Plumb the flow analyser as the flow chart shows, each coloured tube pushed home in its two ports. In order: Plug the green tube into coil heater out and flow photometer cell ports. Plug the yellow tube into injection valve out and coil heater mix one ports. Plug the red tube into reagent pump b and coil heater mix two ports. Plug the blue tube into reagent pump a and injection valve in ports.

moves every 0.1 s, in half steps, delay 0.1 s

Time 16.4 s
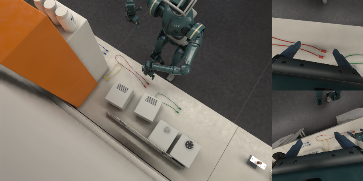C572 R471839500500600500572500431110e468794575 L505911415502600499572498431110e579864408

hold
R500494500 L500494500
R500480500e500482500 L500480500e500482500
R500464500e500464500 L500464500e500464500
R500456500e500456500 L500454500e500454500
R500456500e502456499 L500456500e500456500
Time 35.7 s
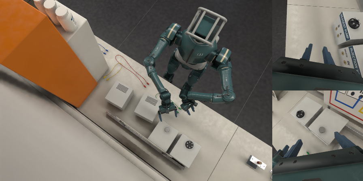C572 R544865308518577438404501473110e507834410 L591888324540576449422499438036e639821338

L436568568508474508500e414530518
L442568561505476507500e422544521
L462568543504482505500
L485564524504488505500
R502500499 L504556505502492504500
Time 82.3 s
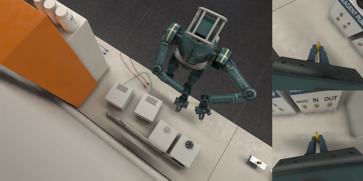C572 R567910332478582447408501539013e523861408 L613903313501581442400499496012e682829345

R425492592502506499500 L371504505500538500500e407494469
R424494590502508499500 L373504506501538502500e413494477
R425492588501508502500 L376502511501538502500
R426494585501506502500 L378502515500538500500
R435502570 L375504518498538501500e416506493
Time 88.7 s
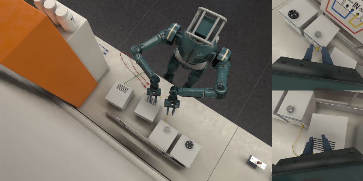C572 R513880342497579439400501506028e480843442 L546865316492576436401498510028e623807344

R435436437494464501500
R443446444496468502500 L500500500
R455460457496474502500
R470474472498482501500
R483486486498490501500
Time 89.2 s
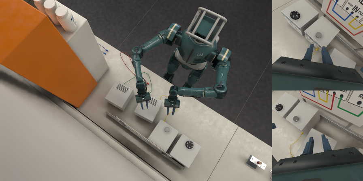C572 R497866327515577438403501477028e483837435 L547864315492576435400498509028e623807345

hold
R497500499
hold
R500500500
B500498498
B499493490
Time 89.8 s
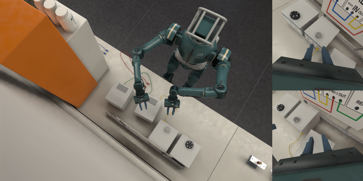C572 R496865326517577438403500475028e484837433 L546864315492576435400498509028e623807345

B497485480
B495478470
B494472463
B493469459
B493468457
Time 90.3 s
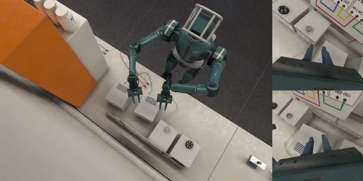C572 R479865342511577437401500483028e476837450 L528864327487576436402498518028e607807350

B493470458
B494472462
B495477468
B497483477
L501500497500500500500 B498491487
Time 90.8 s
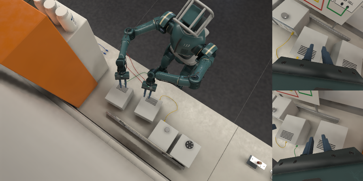C572 R452865374502577436400500498028e466837481 L499864352478576439405498532028e580807363

hold
L503502497
hold
hold
hold
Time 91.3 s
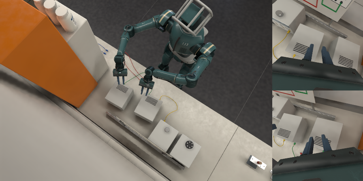C572 R450865378500577436400500500028e465837485 L496864355477576439406498534028e577807365

hold
hold
hold
hold
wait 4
L502508505502494499508
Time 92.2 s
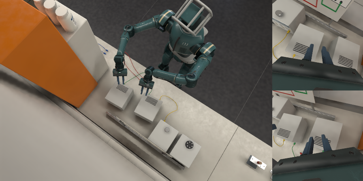C572 R449865379500577436400500500028e465837485 L495864356476576439406498534028e577807365

L506520515502486499500
L512538532504472498500
L516554546506460499500
L520568561508452499500
L523574573510446498500
